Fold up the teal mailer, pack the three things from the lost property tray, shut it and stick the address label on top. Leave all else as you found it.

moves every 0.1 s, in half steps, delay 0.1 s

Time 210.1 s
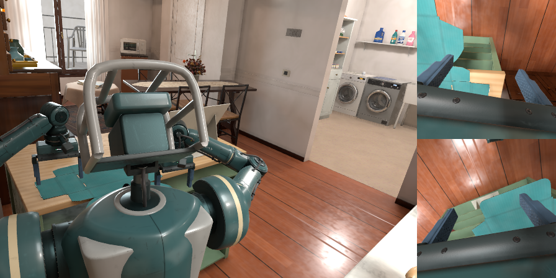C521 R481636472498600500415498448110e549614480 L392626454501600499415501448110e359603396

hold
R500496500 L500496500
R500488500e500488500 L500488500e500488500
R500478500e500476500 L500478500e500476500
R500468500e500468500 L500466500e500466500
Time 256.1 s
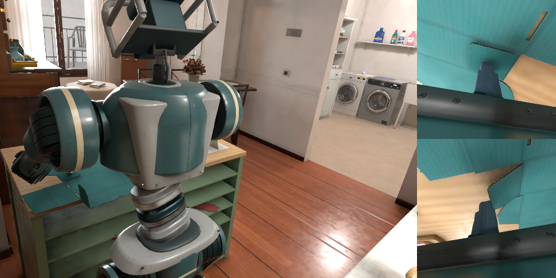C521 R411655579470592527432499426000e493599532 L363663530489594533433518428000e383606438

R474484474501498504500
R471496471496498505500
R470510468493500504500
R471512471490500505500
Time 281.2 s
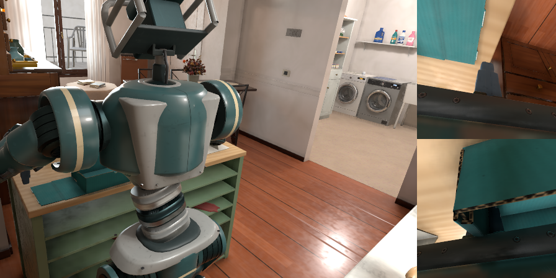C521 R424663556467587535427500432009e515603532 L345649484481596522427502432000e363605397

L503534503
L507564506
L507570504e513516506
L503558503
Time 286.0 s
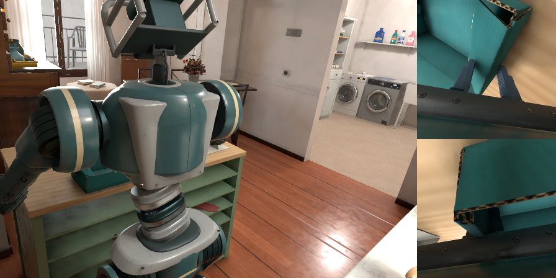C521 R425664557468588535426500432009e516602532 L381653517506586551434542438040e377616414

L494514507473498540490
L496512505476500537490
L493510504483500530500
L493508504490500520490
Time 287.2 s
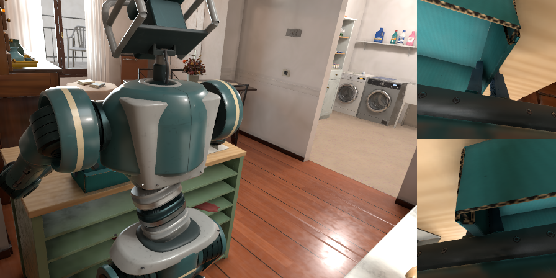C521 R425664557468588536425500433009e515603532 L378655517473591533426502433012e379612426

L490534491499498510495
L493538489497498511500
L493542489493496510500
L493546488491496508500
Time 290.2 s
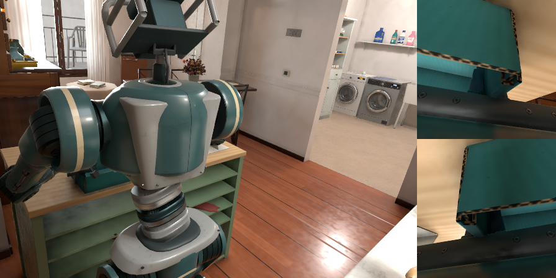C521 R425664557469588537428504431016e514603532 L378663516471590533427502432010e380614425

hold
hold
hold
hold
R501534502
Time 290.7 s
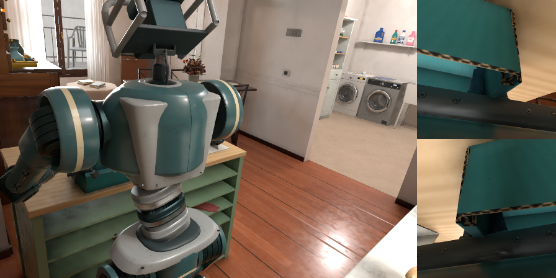C521 R425664557471588538428506431015e514603532 L378663516471590533427502432010e380614424

R499528502505502504492
R498518499500502508500
R496506499499502510500
R498504501502500509500
R498504501
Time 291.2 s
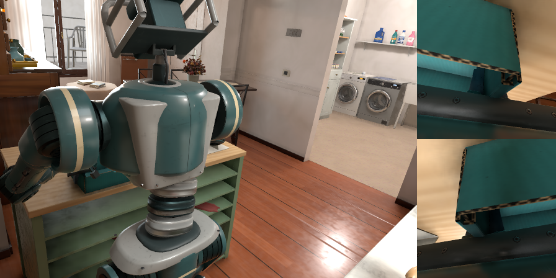C521 R425664556468588535427501432010e515603532 L378663516471590534427502432010e380614424

R498504501505498504497
hold
R498504501 L493506502
R498496501 L494498500
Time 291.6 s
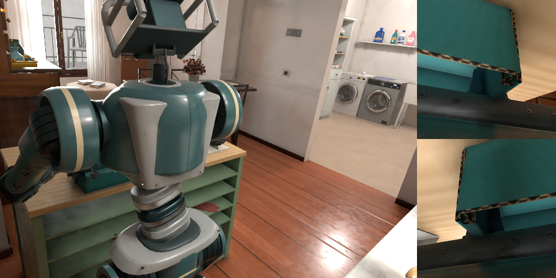C521 R425664556467588535427500432009e515603532 L378662516470589534427502432009e380614424

R499484502 L494488500
R501472496 L493476496
R502464488 L495466488
R503460476 L495462475
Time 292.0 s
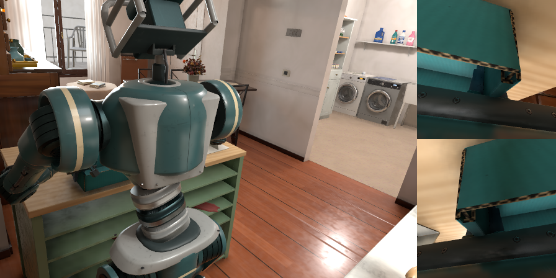C521 R425660556467587537427500432009e516602532 L378659515470588536426502433009e379614423

R505458464500500500500 L496460465
R505458447 L496462451498500501500
R505460435500500500500e503496503 L497464441498500501500
R505470426 L499470433498500501500
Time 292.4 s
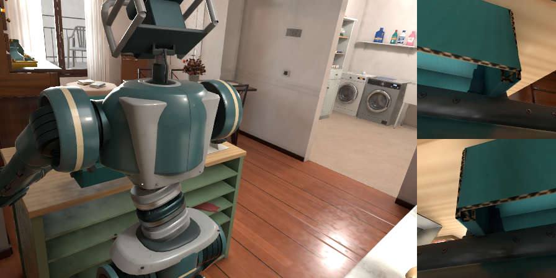C521 R425651547467587537426500433009e517601533 L378651507470588536425502434009e375613418

R506478425499500502500 L500476431498500501500e474494448
R505486426499500502500 L501484434e478492449
R505490435 L499488439
R503496447500498500500 L500494452498498499500
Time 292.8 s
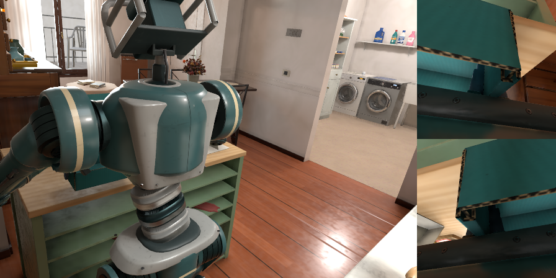C521 R427647533468587538424500435009e516602532 L379646494471588537424502435009e370612406

R502500459 L500498465
R501500477500498500500 L499500481
R499500489
L498500499
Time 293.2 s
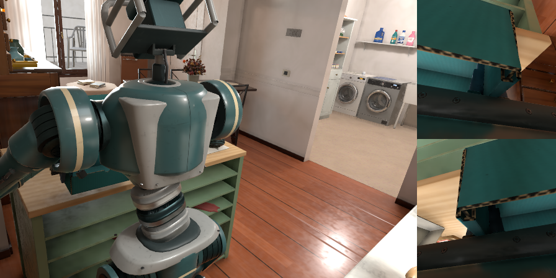C521 R428646526468587538424500435009e515605531 L379646488471588537423502436009e369612399

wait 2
B500498494
B500495484
B499492472
B499489460
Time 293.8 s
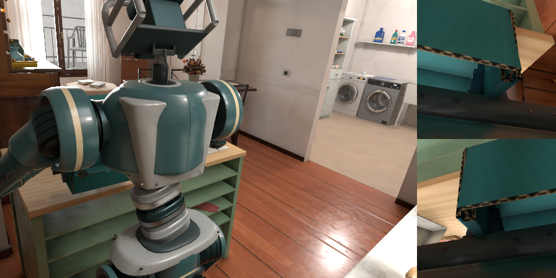C521 R430646527469587539423501437009e517605530 L381646490472588537422502437009e369612402

B498485450
B498483441
B498481433
B498479427
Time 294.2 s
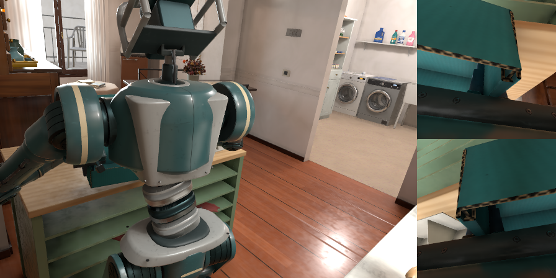C521 R450646536475587542415500448009e537605527 L396646506477588541414502448009e372612420

B497477422
B497477420
B497477419
B497477420
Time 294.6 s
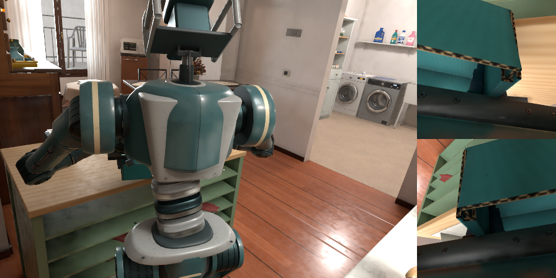C521 R484646544485587547405500468009e567605516 L425646526487588545405502469009e382612448

B497477422
B497479427
B497481433
B498483441
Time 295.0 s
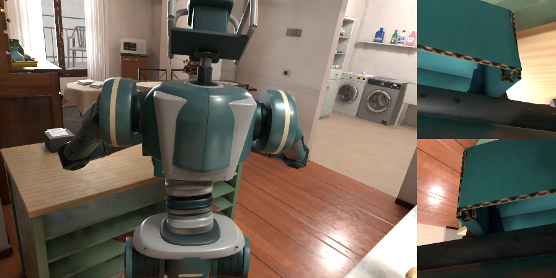C521 R520646544495587549400500490009e594605498 L458646540497588547400502491010e399612474

B498486450
B499489461
B499492472
B500495484
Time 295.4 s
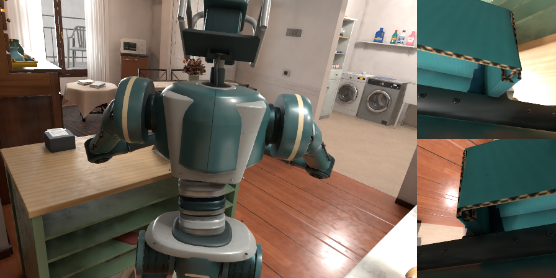C521 R544646539503587549400500506009e610605483 L482646545504588546400502506010e413612488

hold
hold
hold
hold
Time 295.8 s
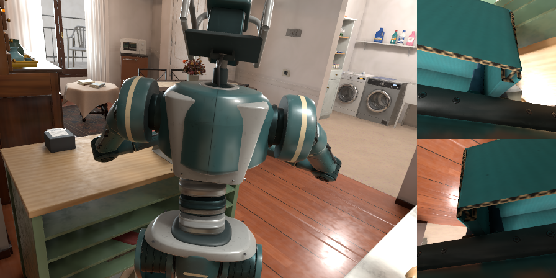C521 R548646538504587549400500508009e612605480 L486646546506588546400502509010e416612491

hold
R504500495502506501500 L507500512499506502500
R510500488502514501500 L516500524499514502500
R516500482500520500500 L526500533499522502500
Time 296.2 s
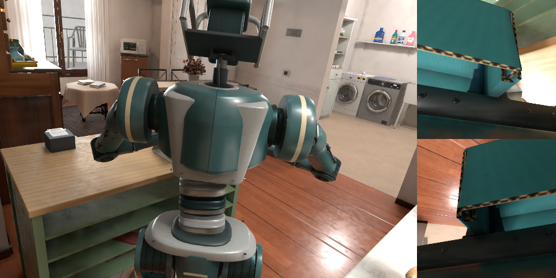C521 R548646538505587549401500510009e612605479 L487646546507588546401502511010e416611491

R519500479500524500500 L530500538500526500500
R520500477500530500500 L537500542500528500500
R518500476500532500500 L541500544499530502500
R518500476500532500500 L545500545502532501500
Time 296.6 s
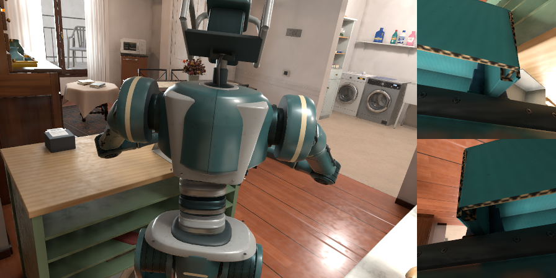C521 R552646533515587547404500529009e611607478 L493646554516589544405502530009e419609495

R516500475500532500500 L548498543502532501500
R513500477500532500500 L546498541502530501500
R510500480500528500500 L543498538500526500500
R507500483500524500500 L539500530500522500500
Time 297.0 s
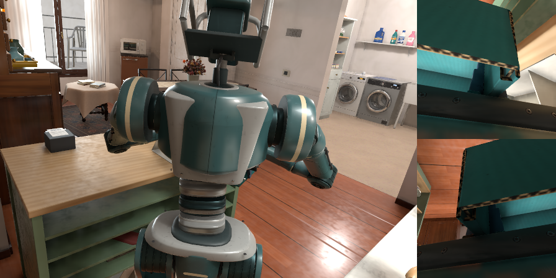C521 R555646529526587542415500552009e608611476 L503646563526589538415502553009e426606502

R506500487500518500500e493504502 L530500524502518501500
R502500492500510500500 L516500515
hold
hold
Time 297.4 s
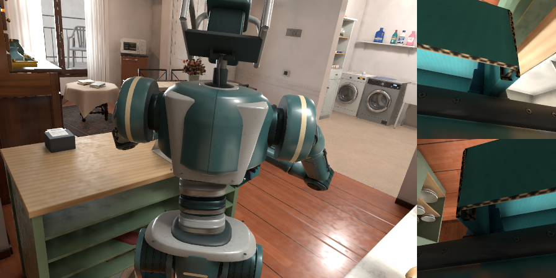C521 R556646526532587538423500564009e606613477 L510646568531589534424502565009e431605506

hold
hold
B502498501
B504495501
L499500504 B507493502
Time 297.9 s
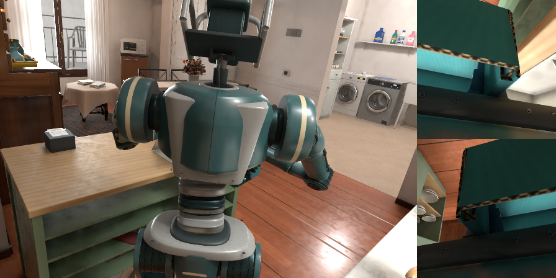C521 R556646527532587538423500564009e606613477 L510646568532589534424502565009e431605506

B509490503
B511488503
B513485504
B516483504
